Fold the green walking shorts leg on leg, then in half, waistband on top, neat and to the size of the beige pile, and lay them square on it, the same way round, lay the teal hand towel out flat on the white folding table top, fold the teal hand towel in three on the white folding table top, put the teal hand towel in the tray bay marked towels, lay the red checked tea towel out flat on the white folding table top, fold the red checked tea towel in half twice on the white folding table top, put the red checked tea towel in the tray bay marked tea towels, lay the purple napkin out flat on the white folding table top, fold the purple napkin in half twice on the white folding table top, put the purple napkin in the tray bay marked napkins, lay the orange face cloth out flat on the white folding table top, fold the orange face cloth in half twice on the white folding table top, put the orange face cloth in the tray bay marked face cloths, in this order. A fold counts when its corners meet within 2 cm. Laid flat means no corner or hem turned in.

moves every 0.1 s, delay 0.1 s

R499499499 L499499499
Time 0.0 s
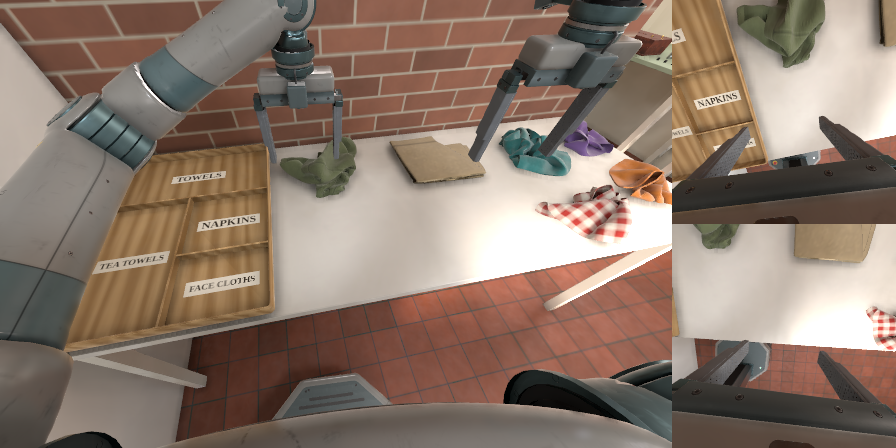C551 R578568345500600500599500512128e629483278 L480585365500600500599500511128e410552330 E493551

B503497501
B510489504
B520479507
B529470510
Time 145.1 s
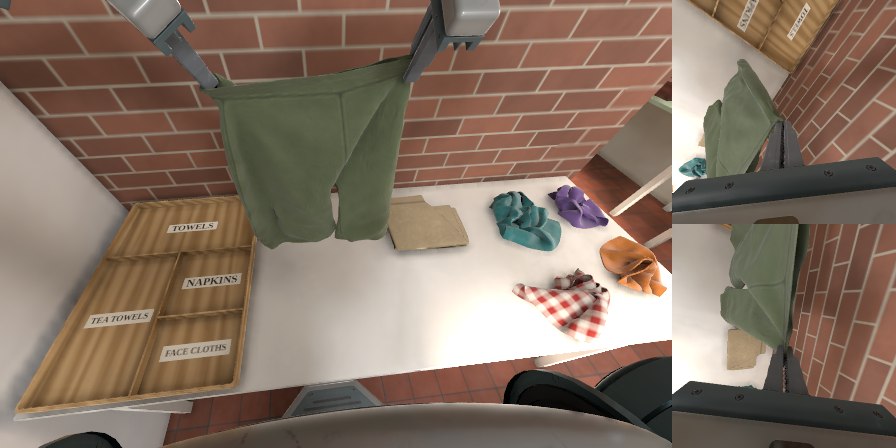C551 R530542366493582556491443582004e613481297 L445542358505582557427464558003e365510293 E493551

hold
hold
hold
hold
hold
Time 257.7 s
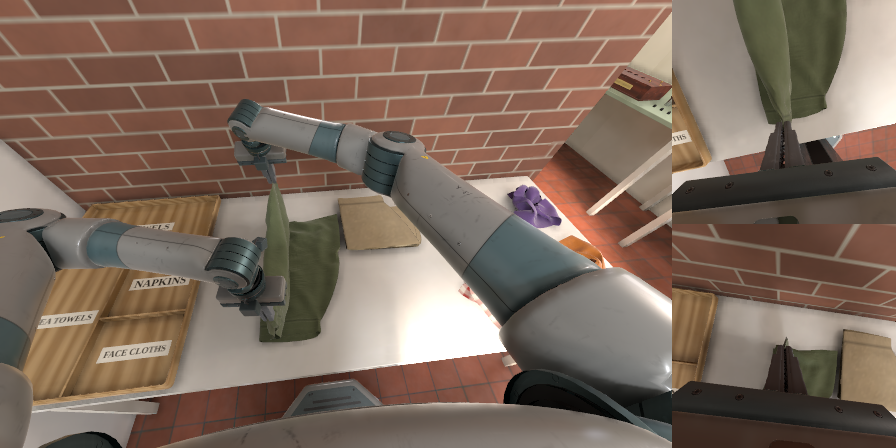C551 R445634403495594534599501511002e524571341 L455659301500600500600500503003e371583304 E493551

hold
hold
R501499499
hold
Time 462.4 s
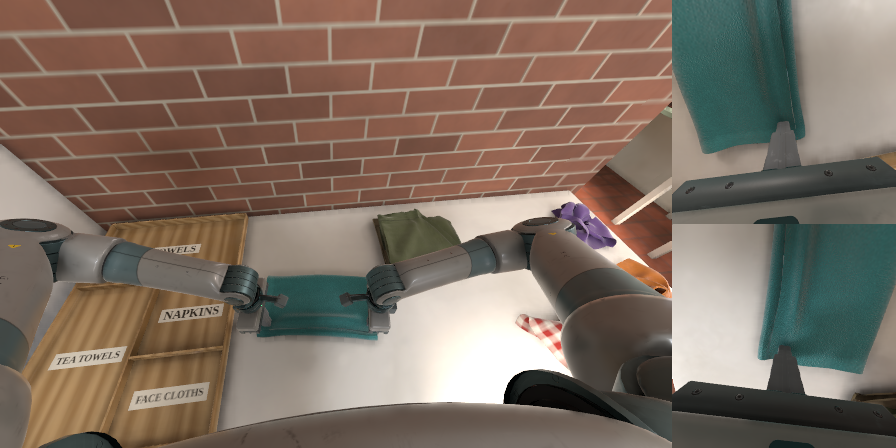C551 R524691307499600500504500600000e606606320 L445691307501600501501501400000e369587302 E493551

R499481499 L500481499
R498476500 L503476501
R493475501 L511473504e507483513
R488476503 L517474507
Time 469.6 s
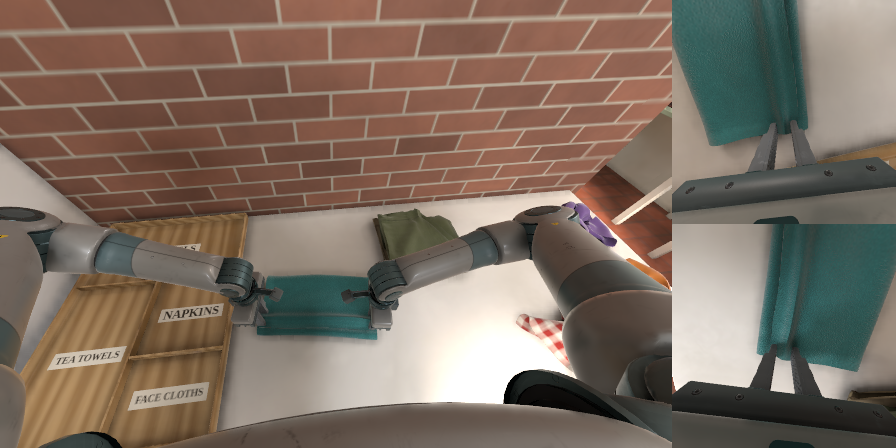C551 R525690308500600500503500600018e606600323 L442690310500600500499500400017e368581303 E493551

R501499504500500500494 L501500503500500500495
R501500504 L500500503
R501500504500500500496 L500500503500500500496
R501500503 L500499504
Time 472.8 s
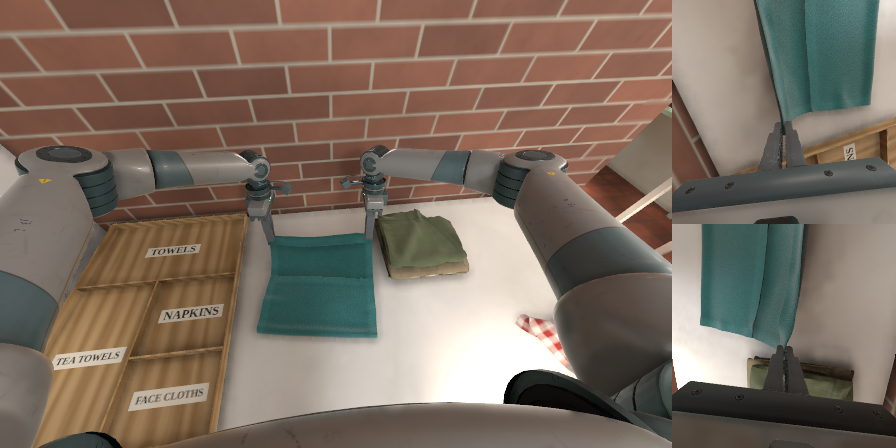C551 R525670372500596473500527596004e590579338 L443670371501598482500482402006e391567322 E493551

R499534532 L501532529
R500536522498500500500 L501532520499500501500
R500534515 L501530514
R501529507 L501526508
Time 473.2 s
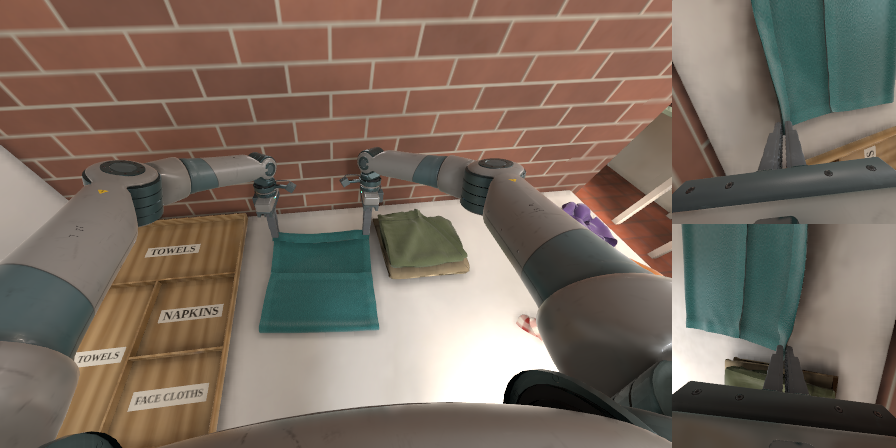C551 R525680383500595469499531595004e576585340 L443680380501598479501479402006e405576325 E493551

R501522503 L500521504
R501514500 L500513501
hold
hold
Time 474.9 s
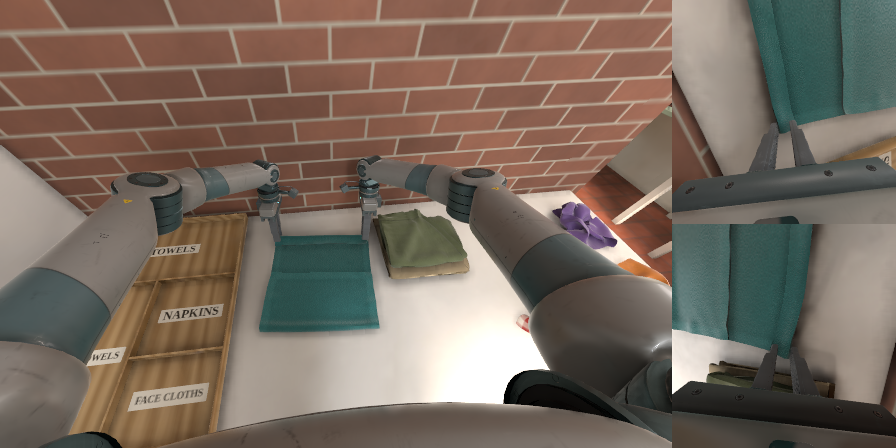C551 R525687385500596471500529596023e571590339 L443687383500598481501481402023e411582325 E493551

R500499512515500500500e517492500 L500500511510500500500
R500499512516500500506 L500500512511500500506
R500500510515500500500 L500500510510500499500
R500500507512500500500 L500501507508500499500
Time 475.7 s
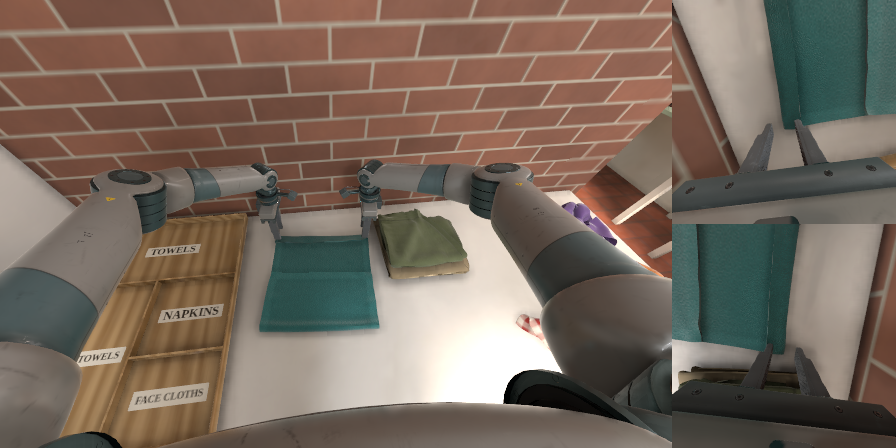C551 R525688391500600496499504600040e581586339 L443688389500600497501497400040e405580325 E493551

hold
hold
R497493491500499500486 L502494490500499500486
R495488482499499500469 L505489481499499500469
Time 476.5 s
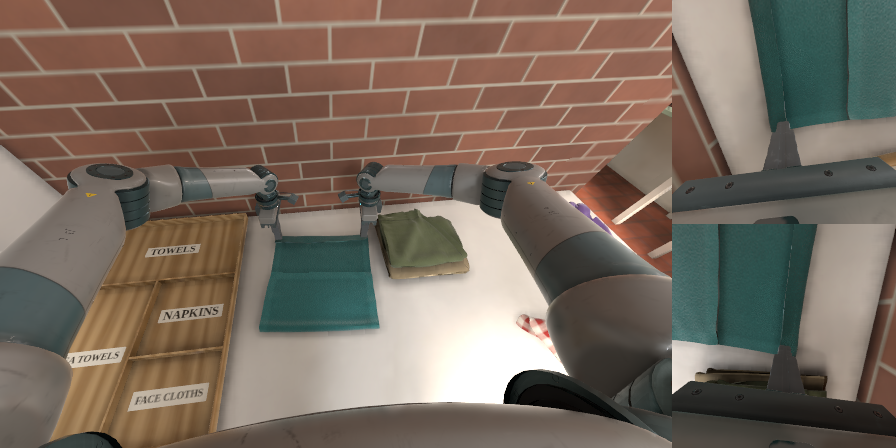C551 R523685383500600496498504600000e586585338 L444685380500600496502496400000e400576324 E493551

R499518476 L500519477
R500521487 L500521487e504512499
R500516496500500500500 L500516496500499500500e507510500
R500509502501499500500 L500509501501500500500
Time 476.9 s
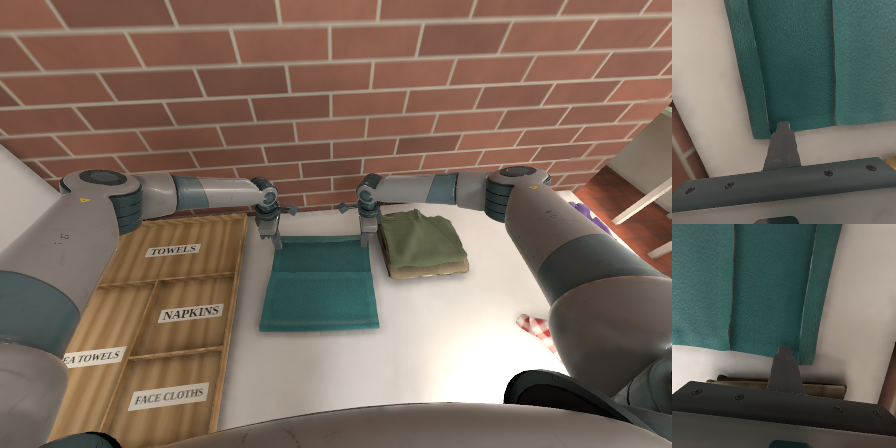C551 R523690376500600495498505600000e588587337 L445691374500600495502495400000e396578322 E493551

R500503507502499500500 L500502506502500500500
R500500511502500500500 L500499510502500500500
R499500516502500500500 L500498515503500500500
R498500521502500500500 L500499519
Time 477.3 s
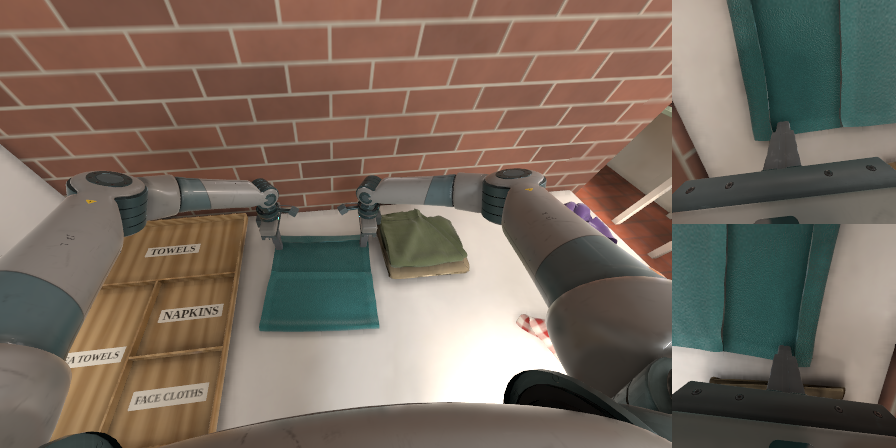C551 R523692379500600496497504600000e586588337 L445692376500600497503497400000e398579322 E493551

R498500525503500500500 L499499524503500500500
R498499527 L499499527
R499499525 L499498525502500500500
R499498522502500500500 L499499520
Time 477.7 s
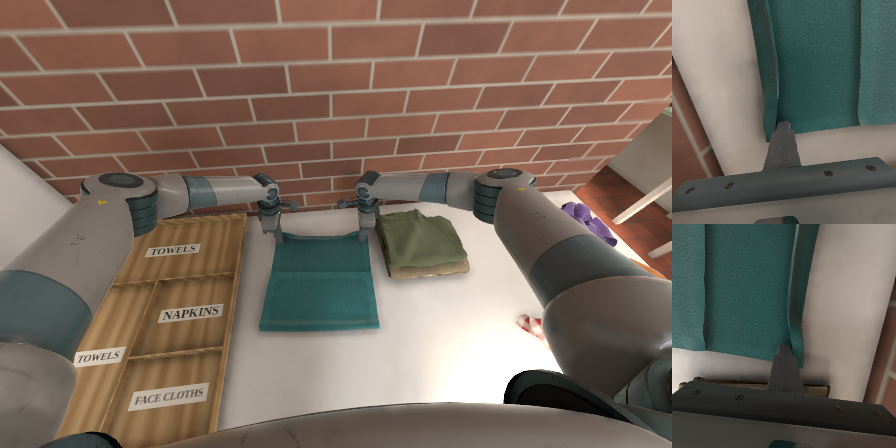C551 R522692386500600498497502600000e583589337 L444692383500600499502499400000e401581323 E493551

R500498514 L498499513
hold
hold
R500499500
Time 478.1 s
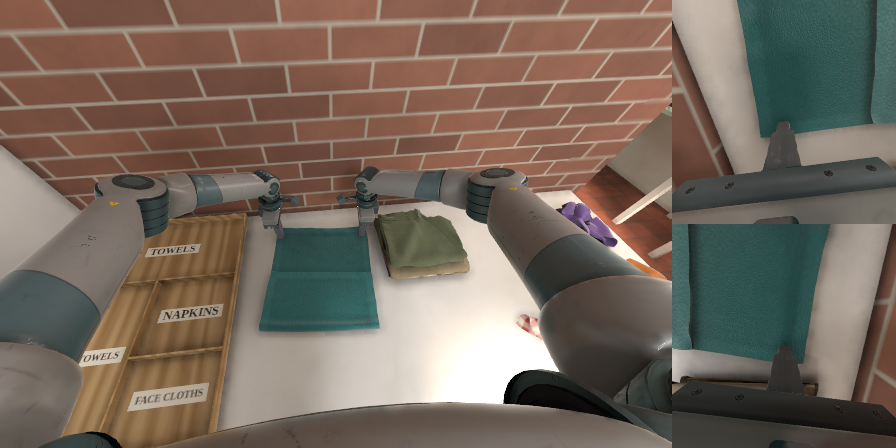C551 R522692391500600499497501600000e580589338 L444692388500600499502499400000e405582324 E493551

hold
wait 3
R500492498 L501491498
R499484496 L501484496e497489502
R500478495 L501478494
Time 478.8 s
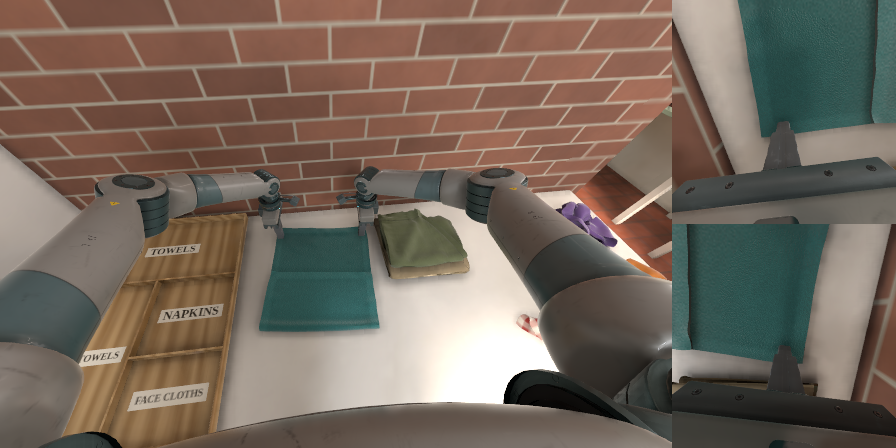C551 R522692391500600500497500600000e580589338 L444692388500600500502499400000e405582324 E493551

R500477491500500500514 L501477491501500500514
R501481486500500500509e509488501 L501480487500500500509
R502485482500500500505 L500485482500500500500
R502489476 L500489477500500500507
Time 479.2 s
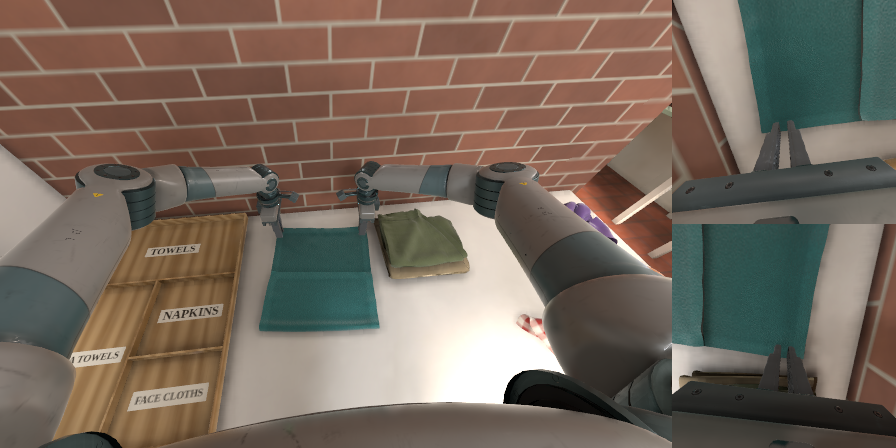C551 R522685389500600500497500600008e583585338 L444685386500600500503500400008e401576324 E493551

R502492470500500500509 L501492472500500500513
R502493463 L502495466
R501494457500500500506 L502496460500500500507
R500496450 L502496453e478491492
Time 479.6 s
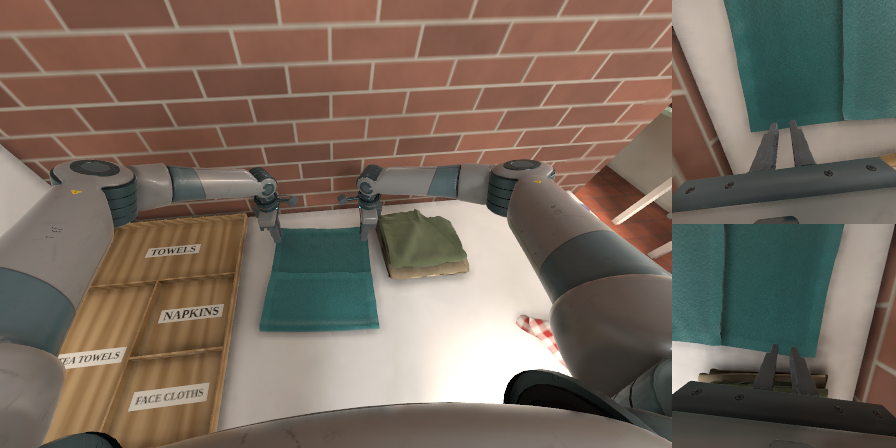C551 R523683381500600500497500600022e589584337 L445683378500600501503501400021e395573322 E493551

R498498443499500500507e518501493 L502495447499500500507e477490491
R498498436e517502493 L501496441e476491489
R498498433499500500503e516503492 L501498438499500500503e476494488
R499498438e514505492 L500499443e479497488
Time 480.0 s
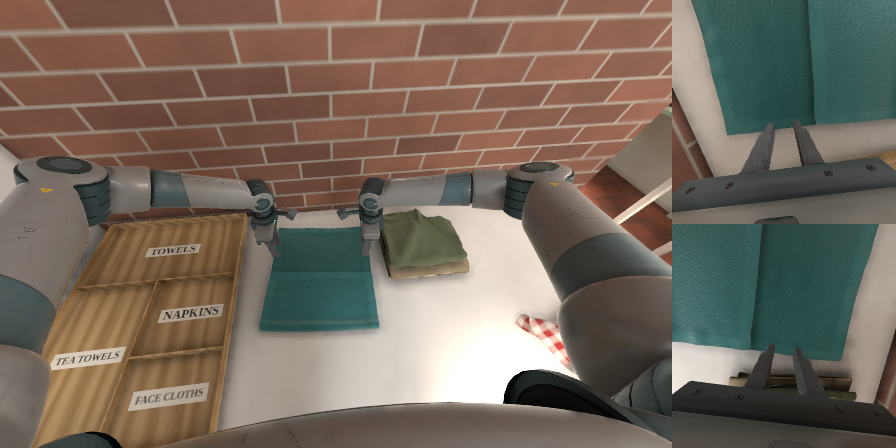C551 R522682365500600501497499600035e596583335 L445682363500600501503501400035e387569319 E493551

R500499448e511505493 L500500452e483499490
R501499466 L500500467e490501494
Le495501497
hold
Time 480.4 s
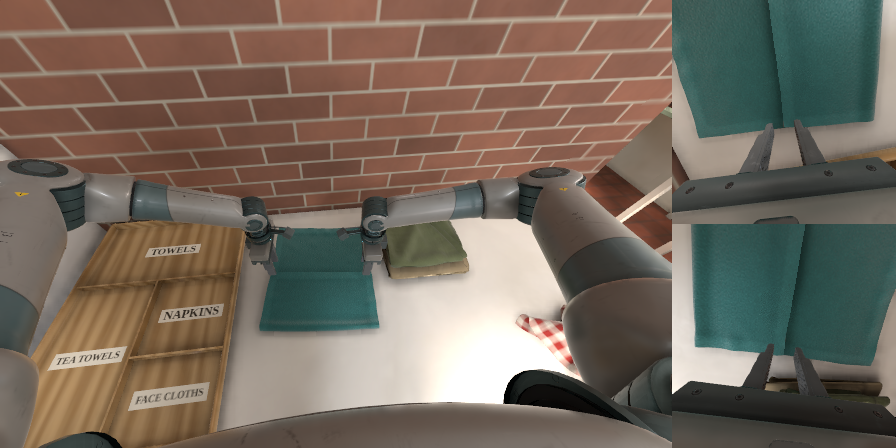C551 R522682348500600500498500600038e601585333 L445682347500600501503501400038e381569316 E493551

hold
hold
hold
R501502491500500500522 L500501491500501500520
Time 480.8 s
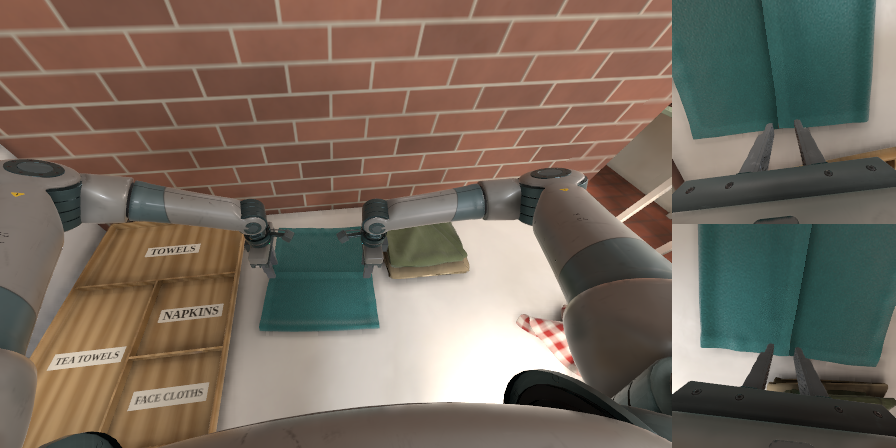C551 R522682346500600500498500600038e601584332 L445682346500600500503500400038e380568316 E493551

R502505483499500500540 L500504484499501500540
R503509475498500500540 L500508477498502500540
R504512471498500500539 L500510474498502500540
R503514474498500500500 L500513478498502500532
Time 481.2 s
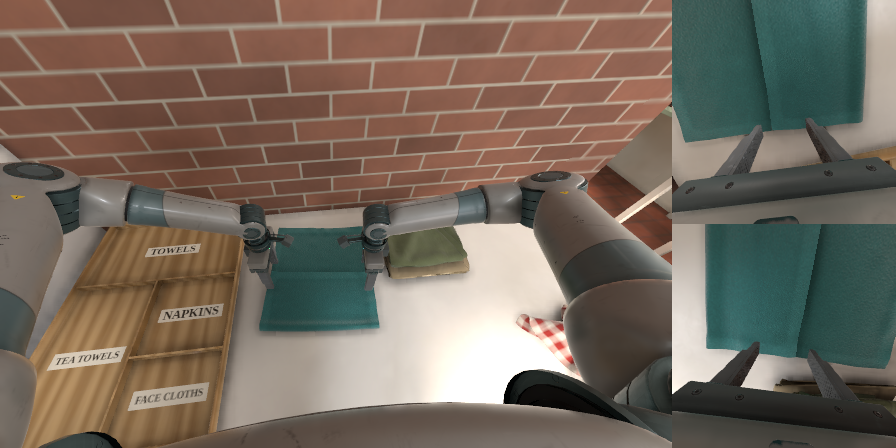C551 R523683342500600499498501600104e602586332 L445683342500600499501499400094e380569315 E493551

R502515481498500500500 L501515483498502500500
R501517489 L501518490
R501518494 L501518494
R501516498 L501516497
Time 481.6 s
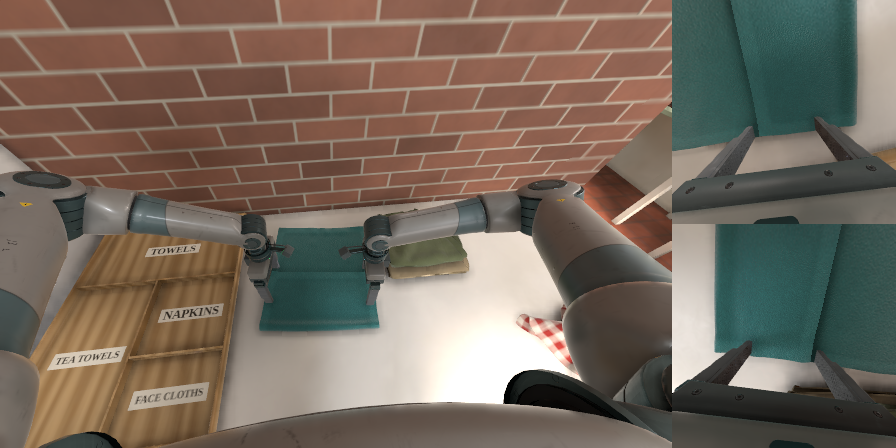C551 R524689336500600497498503600117e602590330 L445689337500600497499497400112e380574314 E493551

R501513499 L501512498
R501508499
hold
hold
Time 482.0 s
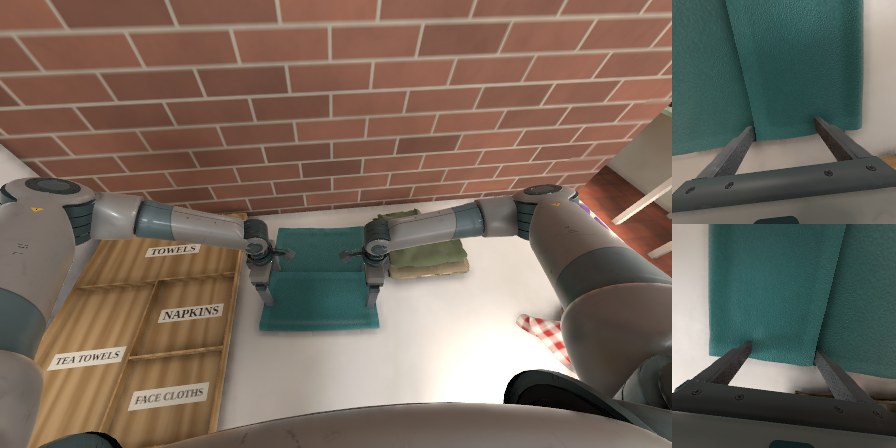C551 R524692336500600497498503600117e602592329 L446692337500600497499497400112e381576315 E493551

hold
R501502499499500500504 L500501498500500500506
R501502498499500500507 L500501496500500500512
L500501495
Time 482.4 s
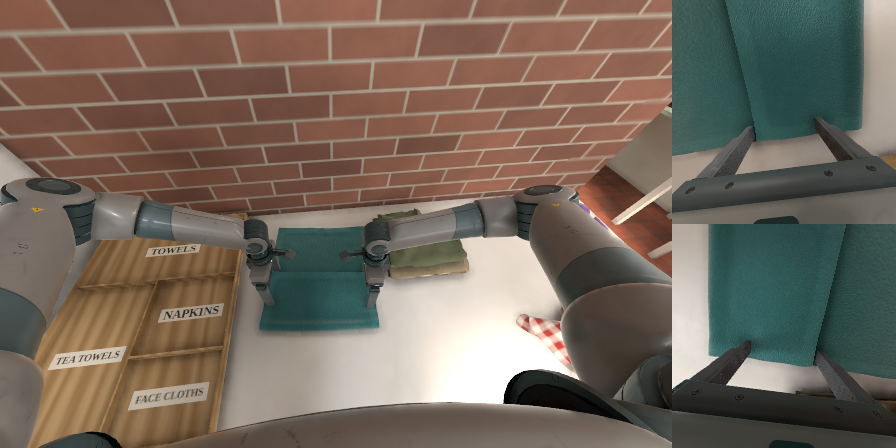C551 R524692336500600497498503600123e602592329 L446692337500600497499497400123e381576315 E493551

R501502498 L500501494e501499501
hold
hold
hold
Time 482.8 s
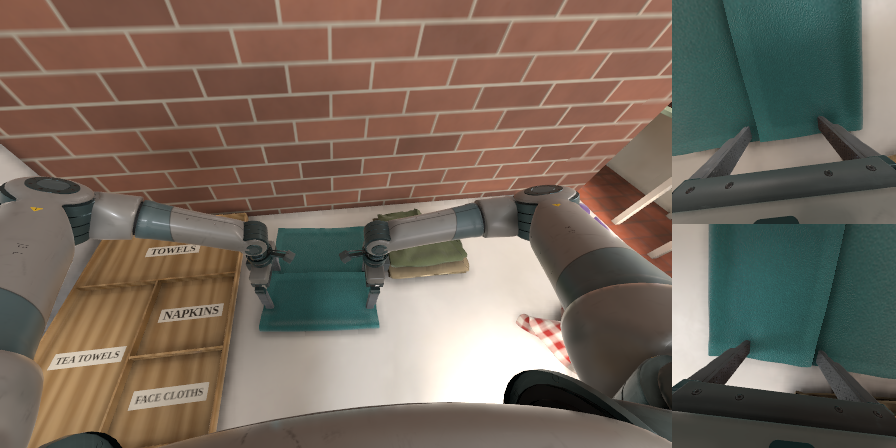C551 R524692336499600497498503600123e602592329 L446692336500600497499497400123e380576314 E493551

hold
R501495497 L500494498
R501489497500500499496 L500488498499500500496
R501482498 L499482499
R500478502499499500490e501485506 L499479502500500500486
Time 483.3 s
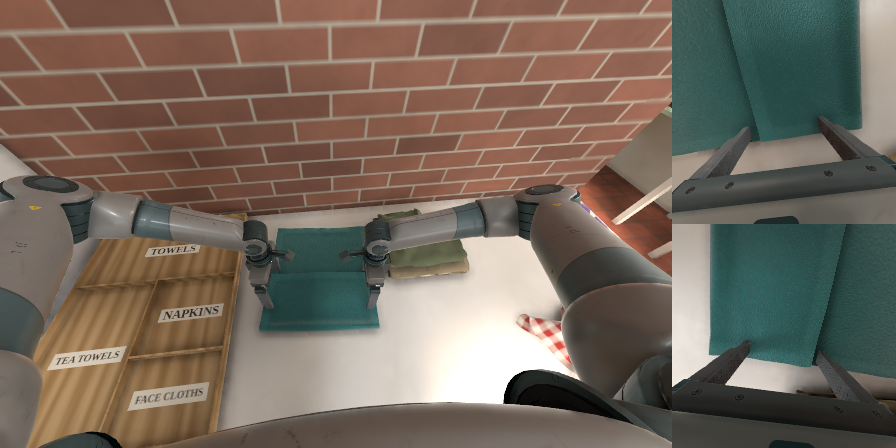C551 R524691335500600497498503600119e602592329 L446691335500600497499497400120e380574314 E493551

R501479512498499500487e499483507 L500479511500500500500
R501482525498498500484e496483508 L500482524499500500487
R500485542498498500500e490484510 L501484539
R498487556497497500487e484485513 L501487551499500500487
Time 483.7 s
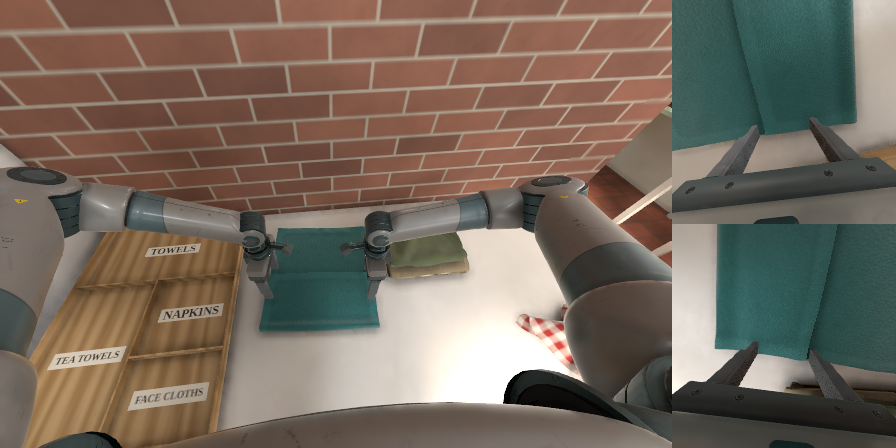C551 R524685339500600495497505600093e603587331 L446685338500600497499497400093e380570315 E493551

R497489564e478488514 L500490559
R496492566498497500489e474491514 L500493561500500500489
R496493562499498500500 L499495558500500500500
R498495557499498500489 L499497552500500500490
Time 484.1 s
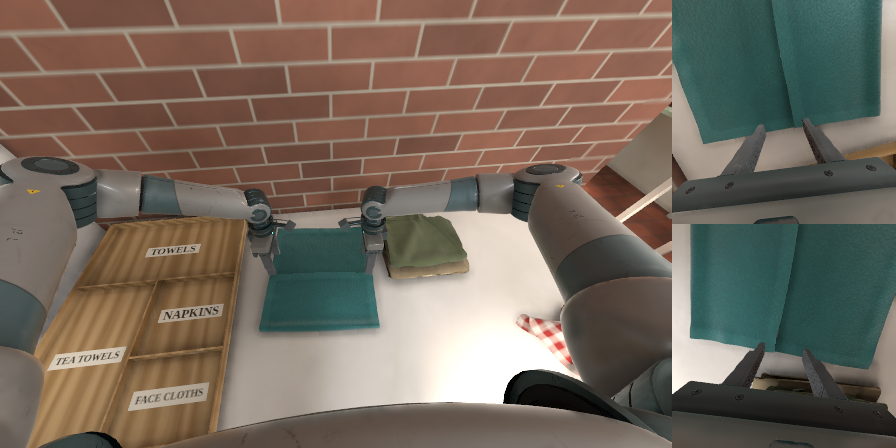C551 R523682357500600492494508599069e597583334 L445682355500600495499495400069e386569319 E493551

R500498551 L499499549
R501500548500500500490 L499501549501500500489
R501503547 L500504548
R500505547501500500490 L499507547501500500490e539518512
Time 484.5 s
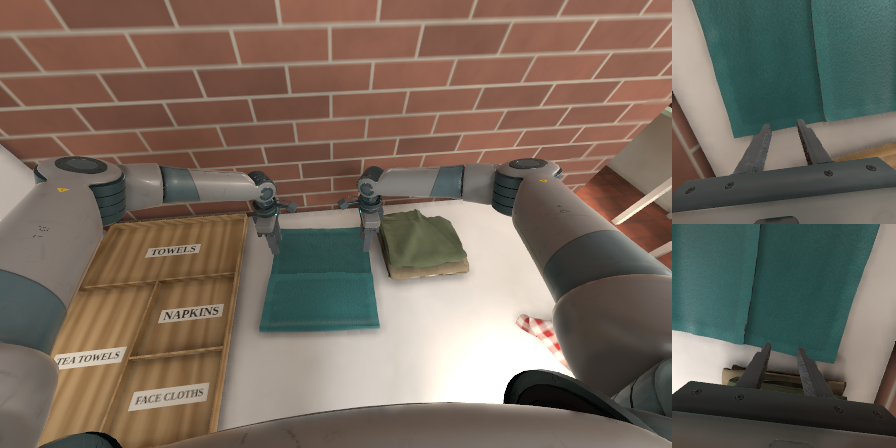C551 R523682374500600490492510599048e590583337 L445682372500600494499494400048e394572322 E493551

R500508547 L499509546
R500511545501500500495 L499511544501500500495
R500512538 L499511538
R500510530 L499509530
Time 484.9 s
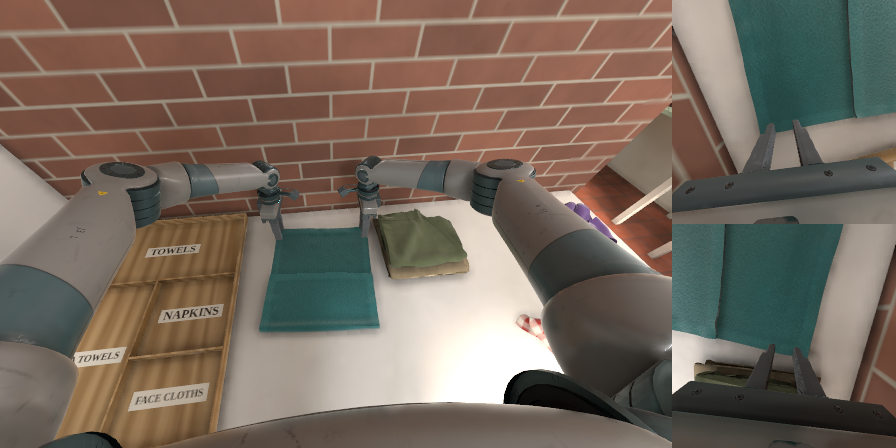C551 R523685391500599490492510599033e576586340 L445685388500600494499494400033e409579326 E493551

R500506518 L499506519
hold
R500500502
hold
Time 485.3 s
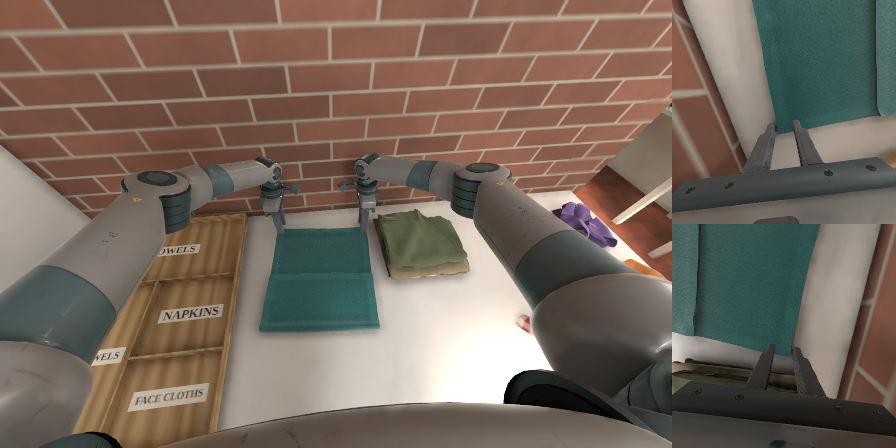C551 R523687397500600490492510599033e572587340 L445688394500600494499494400033e415582326 E493551

hold
hold
R500503499 L499503498
R500507499 L499507498
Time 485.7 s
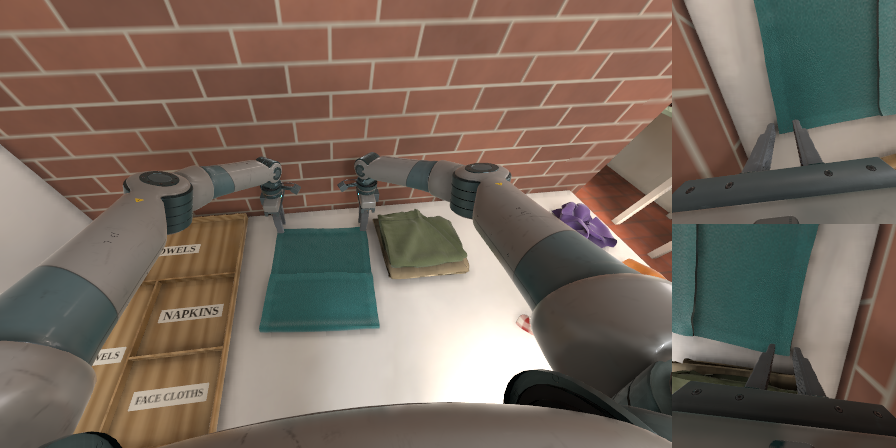C551 R523687397500600491492509599033e571588340 L445688395500600495499495400033e416583327 E493551

R500512499 L499511498
R500515499 L499514498
R500514499e485508499 L500514498
R500512499 L500511497
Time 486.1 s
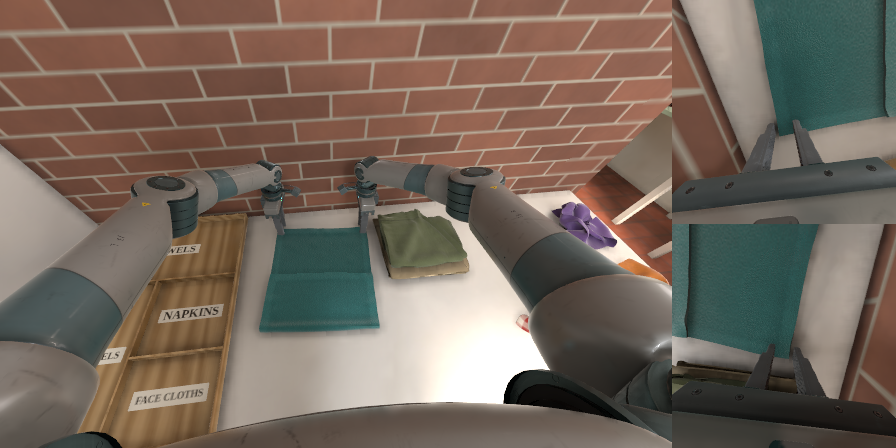C551 R523692397500600491492509599033e569590339 L444692395500600495499495400033e418586326 E493551

L500506498
hold
hold
hold
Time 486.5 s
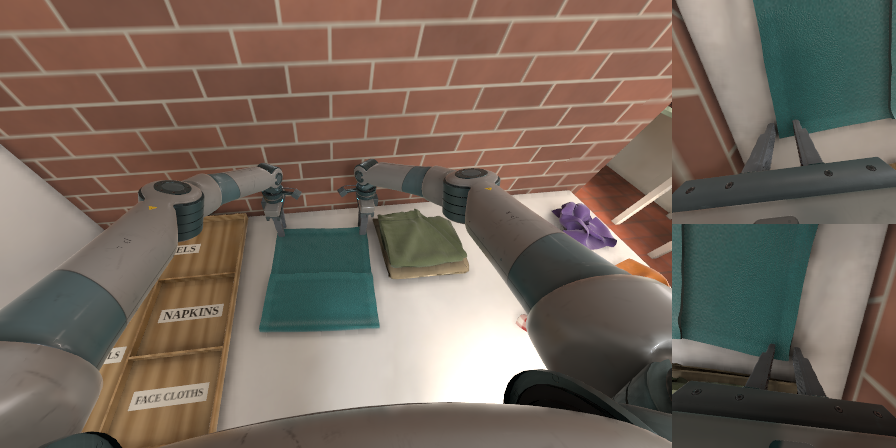C551 R523693398500600491492509599033e568591340 L444693395500600495499495400033e419587326 E493551

hold
R500501498500500500493 L500501498500500500493
R501502499
hold
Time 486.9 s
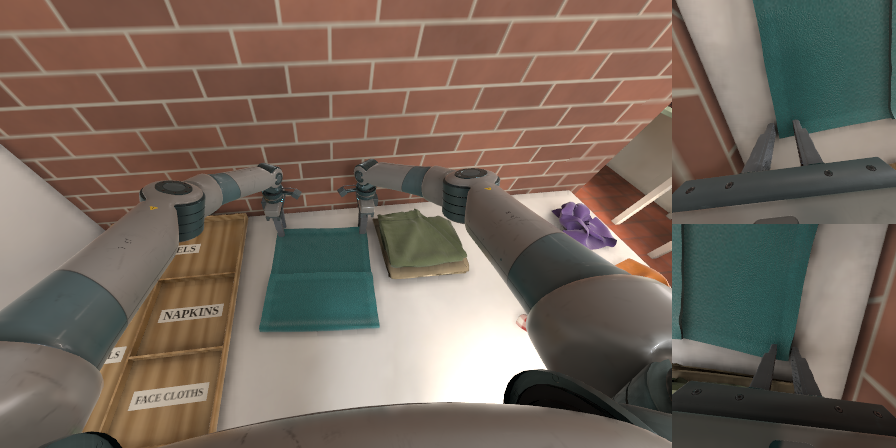C551 R523693398500600491492509599026e568591340 L444693395500600495499495400027e420588326 E493551

hold
hold
hold
R501502499501500500493 L500502498500500500493
R501502498
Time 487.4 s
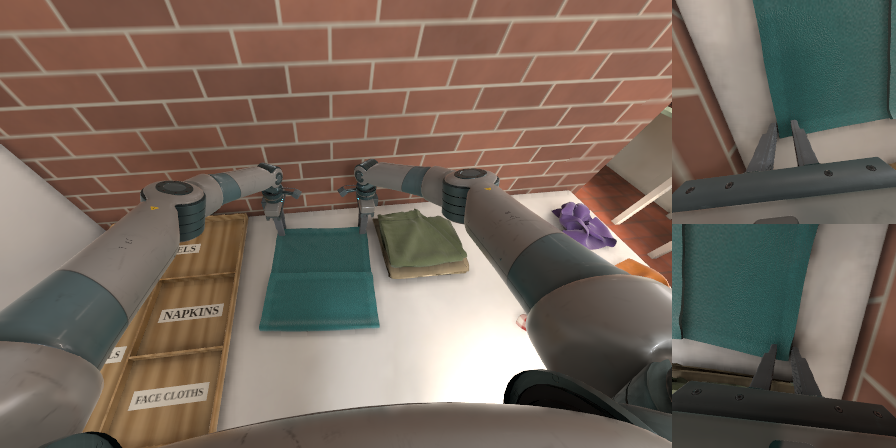C551 R523693398500600491492509599026e567591340 L444693396500600495499495400021e420588326 E493551

L500502497
hold
hold
hold
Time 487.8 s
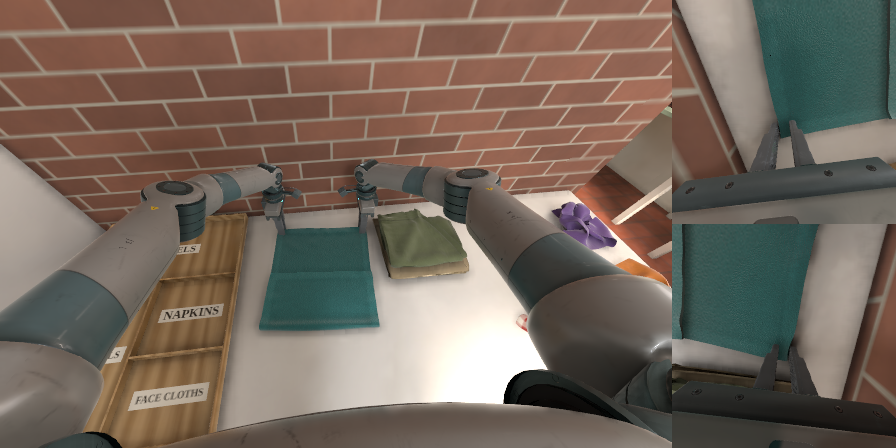C551 R523693398500600492492508599020e568591340 L444693396500600494499494400021e420588326 E493551

hold
R501502498500500499493 L500501497501500500492
hold
R500502498
L500502497
